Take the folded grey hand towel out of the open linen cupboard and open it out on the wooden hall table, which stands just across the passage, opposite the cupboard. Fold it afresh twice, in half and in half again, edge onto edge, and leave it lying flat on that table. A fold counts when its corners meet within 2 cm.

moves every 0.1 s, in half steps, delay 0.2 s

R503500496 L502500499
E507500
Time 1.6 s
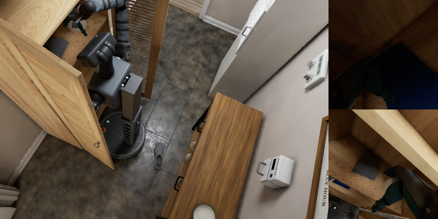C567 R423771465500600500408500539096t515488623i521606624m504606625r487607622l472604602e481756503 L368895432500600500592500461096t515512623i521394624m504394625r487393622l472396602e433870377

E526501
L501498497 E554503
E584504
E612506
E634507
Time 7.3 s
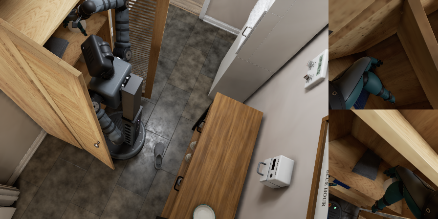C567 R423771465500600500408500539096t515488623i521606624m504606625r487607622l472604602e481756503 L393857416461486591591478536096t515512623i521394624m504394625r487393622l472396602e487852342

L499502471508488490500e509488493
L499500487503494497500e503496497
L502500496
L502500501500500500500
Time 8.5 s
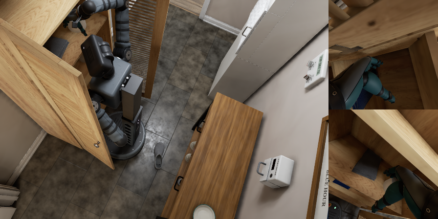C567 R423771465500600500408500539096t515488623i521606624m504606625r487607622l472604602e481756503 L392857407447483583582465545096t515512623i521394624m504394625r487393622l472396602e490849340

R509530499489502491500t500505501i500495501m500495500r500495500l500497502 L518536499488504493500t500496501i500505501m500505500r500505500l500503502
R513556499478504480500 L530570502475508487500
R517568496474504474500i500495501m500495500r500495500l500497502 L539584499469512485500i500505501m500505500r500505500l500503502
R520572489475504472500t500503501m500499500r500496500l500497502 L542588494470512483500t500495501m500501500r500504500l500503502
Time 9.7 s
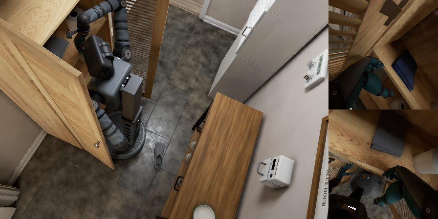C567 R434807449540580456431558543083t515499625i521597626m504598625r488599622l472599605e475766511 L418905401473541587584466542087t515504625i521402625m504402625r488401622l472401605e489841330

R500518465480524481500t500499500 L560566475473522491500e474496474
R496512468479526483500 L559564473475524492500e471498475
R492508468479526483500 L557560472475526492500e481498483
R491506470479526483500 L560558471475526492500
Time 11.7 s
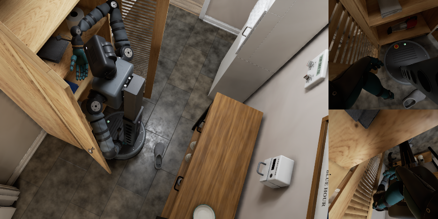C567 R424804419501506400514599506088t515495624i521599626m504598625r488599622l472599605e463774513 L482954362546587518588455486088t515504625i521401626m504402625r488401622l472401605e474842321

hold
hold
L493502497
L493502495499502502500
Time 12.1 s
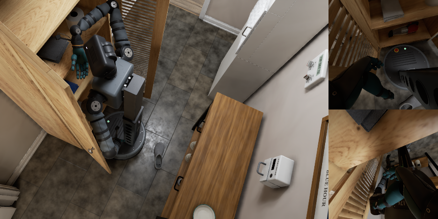C567 R424805420504509400512599509088t515495624i521599626m504598625r488599622l472599605e463774513 L479953366545586523589456489088t515504625i521401626m504402625r488401622l472401605e473843321

L496500498
L495500502500500500500
Le515498506
hold
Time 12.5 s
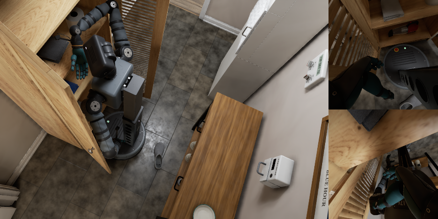C567 R424805419504509400512599509088t515495624i521599626m504598625r488599622l472599605e463774513 L479953365545586523589457489088t515504625i521401626m504402625r488401622l472401605e474842321

Le516496504
hold
hold
hold
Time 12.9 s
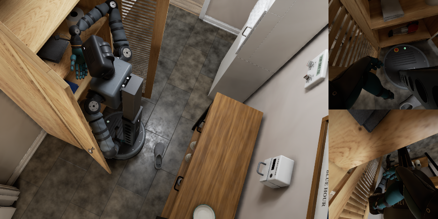C567 R423805419504509400512599509088t515495624i521599626m504598625r488599622l472599605e464774513 L478953365545586523589457489088t515504625i521401626m504402625r488401622l472401605e477842322

L503500499
hold
L507502499500504500500
L519502497498510499500
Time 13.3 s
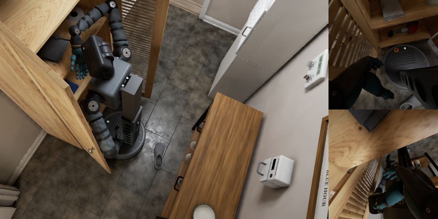C567 R423805419504509400512599509088t515495624i521599626m504598625r488599622l472599605e464774513 L479953365545586523589457489088t515504625i521401626m504402625r488401622l472401605e477842322

L537502494496516498500
L553504488494522498500
L572504485495528496500e507500505
L585500484495536496500e507500505
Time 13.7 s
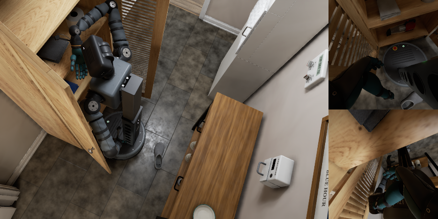C567 R423805419504509400512599509088t515495624i521599626m504598625r488599622l472599605e464774513 L485953364547586517588456482088t515504625i521401626m504402625r488401622l472401605e478842323

L595496479497542497500e510500506
L607490478500548496500
L619484476502554494500
L626476475505560493500
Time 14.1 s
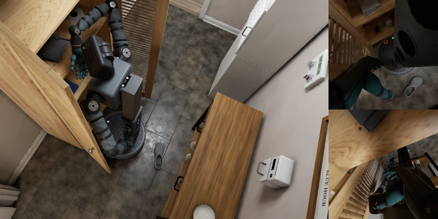C567 R423805419504509400512599509088t515495624i521599626m504598625r488599622l472599605e464774513 L504953359552585500578453459088t515504625i521401626m504402625r488401622l472401605e481842324

L629468472510566491500
L632458471517570490500
L631448468524572490500e519496512
L632438464529574488500e522492514
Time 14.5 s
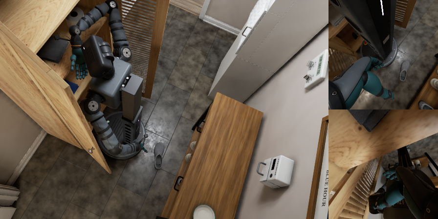C567 R423805419504509400512599509088t515495624i521599626m504598625r488599622l472599605e464774513 L536945351551583478541454421088t515504625i521401626m504402625r488401622l472401605e484842326

L630430464534574486500e521494513
L621424460540572487500e519496512
L614416455546572484500e519494512
L605412451549570482500e516494513
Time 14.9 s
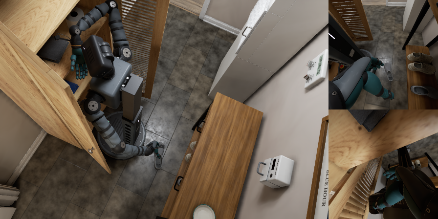C567 R423805419504509400512599509088t515495624i521599626m504598625r488599622l472599605e464774513 L561932344545585473493473404088t515504625i521401626m504402625r488401622l472401605e489840329

L594410446552568479500e514496513
L584410440553564477500e514496513
L570412436553560477500
L558416435553556477500
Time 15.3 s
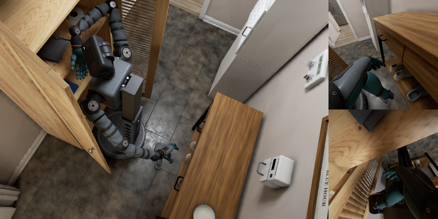C567 R423805419504509400512599509088t515495624i521599626m504598625r488599622l472599605e464774513 L586910331546588485439519423088t515504625i521401626m504402625r488401622l472401605e493839332

L543424434551552476500
L533434432547546476500
L522442433542542477500
L513450443538538477500
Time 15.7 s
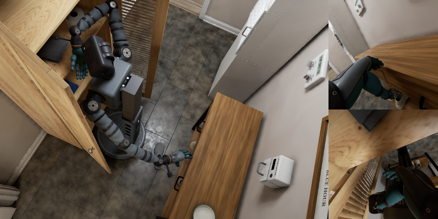C567 R423805419504509400512599509088t515495624i521599626m504598625r488599622l472599605e464774513 L596894318556583497423551462088t515504625i521401626m504402625r488401622l472401605e496838335

L505460446535534480500
L502468453529526484500
L498476462521520487500
L498482473515516489500
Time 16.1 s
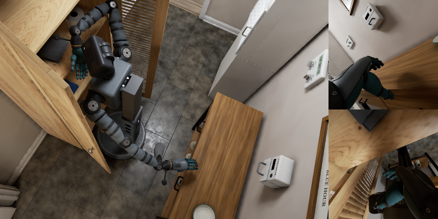C567 R423805419504509400512599509088t515495624i521599626m504598625r488599622l472599605e464774513 L599884305568573503427568500088t515504625i521401626m504402625r488401622l472401605e498837337

L498490484511512494500
L499496493
hold
hold
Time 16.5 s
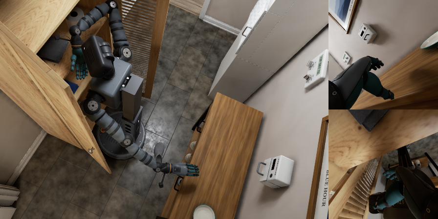C567 R423805419504509400512599509088t515495624i521599626m504598625r488599622l472599605e464774513 L599880300573568504432572516088t515504625i521401626m504402625r488401622l472401605e498837337

hold
hold
R490492492492510492500
R483484480484518482500
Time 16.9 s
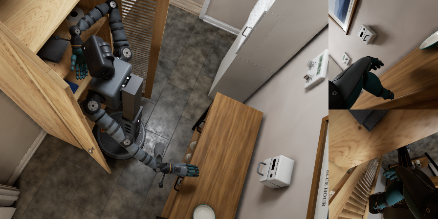C567 R423805419504509400512599509088t515495624i521599626m504598625r488599622l472599605e464774513 L599881300573568503432572515088t515504625i521401626m504402625r488401622l472401605e498836337

R481482477481522479500
R480482481481522479500
R481480483481522479500
R480480485479522478500
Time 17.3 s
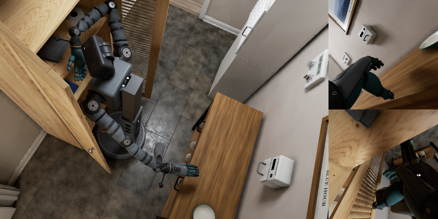C567 R420801415491498400524597495088t515495624i521599626m504598625r488599622l472599605e463775513 L599881300573568503432572515088t515504625i521401626m504402625r488401622l472401605e498836337

R480482485480522476500
R479482487481522477500
R480482490481520477500
R482484490481520477500
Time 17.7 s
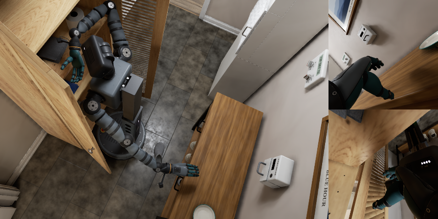C567 R414796411470485406539588474088t515495624i521599626m504598625r488599622l472599605e461776513 L599881300573568503432572515088t515504625i521401626m504402625r488401622l472401605e498836337

R482484492481520477500
R479484493481520477500
R478484495481520477500
R479486498481522477500
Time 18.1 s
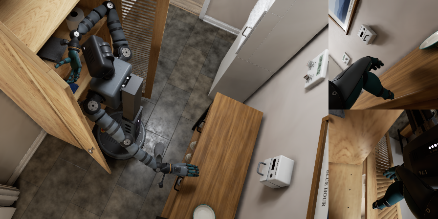C567 R410792409455479413548577457088t515495624i521599626m504598625r488599622l472599605e460778513 L599881300573568503432572515088t515504625i521401626m504402625r488401622l472401605e498836337

R479486498482522475500
R478486500482520475500
R478490501482520475500
R477492503482520475500
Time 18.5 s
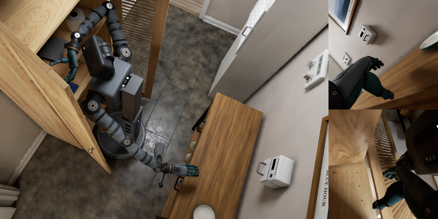C567 R404788409436478427552558437088t515495624i521599626m504598625r488599622l472599605e459778513 L599881300573568503432572515088t515504625i521401626m504402625r488401622l472401605e498836337

R478492506484520476500
R478494506484520476500
R477494508484520476500
R476496510484520476500
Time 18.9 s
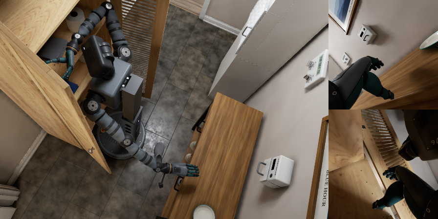C567 R399787410423483439551542424088t515495624i521599626m504598625r488599622l472599605e458779513 L599881300573568503432572515088t515504625i521401626m504402625r488401622l472401605e498836337

R476498510484520476500
R478500510482520475500
R479500513482520475500
R479500515485520474500
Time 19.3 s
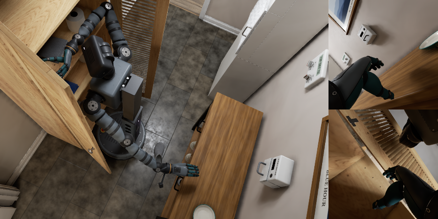C567 R393787413411493455543519412088t515495624i521599626m504598625r488599622l472599605e457780513 L599881300573568503432572515088t515504625i521401626m504402625r488401622l472401605e498836337

R479500515485520474500
R478502517484522476500
R480502517484522476500e494506500
R481504518485520474500e494504500
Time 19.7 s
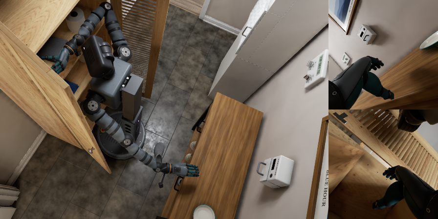C567 R389787416405505468532503405088t515495624i521599626m504598625r488599622l472599605e456779513 L599881300573568503432572515088t515504625i521401626m504402625r488401622l472401605e498836337

R481504518485520474500e494500498 Le499502497
R481504518484522476500e495498496 L499498502
R484506517484522476500e495496496 Le497500497
R486506518484522476500e497494497
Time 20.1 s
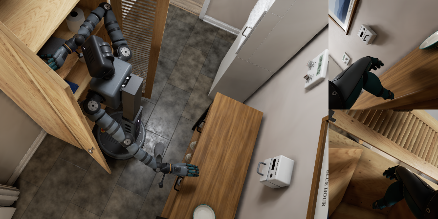C567 R385789420404521482515486402088t515495624i521599626m504598625r488599622l472599605e455780512 L599880300573568503432572515088t515504625i521401626m504402625r488401622l472401605e497837336

R486506522484522476500
R486506522484522476500
R487506521484522476500
R489508521484522476500
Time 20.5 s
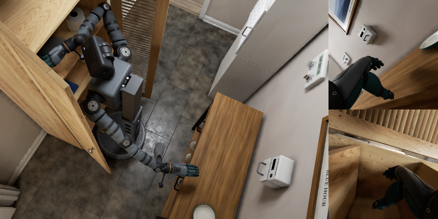C567 R382791425408539496492472404088t515495624i521599626m504598625r488599622l472599605e455778511 L599881300573568503432572515088t515504625i521401626m504402625r488401622l472401605e497837336

R491510522484522476500
R493510523484522476500
R493508521483522478500
R495508522483522478500
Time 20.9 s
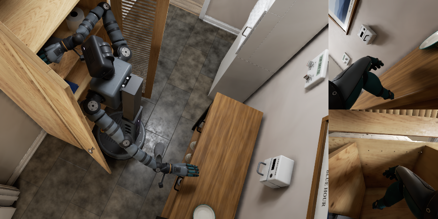C567 R380793430417556505470464412088t515495624i521599626m504598625r488599622l472599605e454777510 L599880300573568503432572515088t515504625i521401626m504402625r488401622l472401605e497837336

R495510522484522476500
R496510520486522477500
R498506514
R500502506497504497500
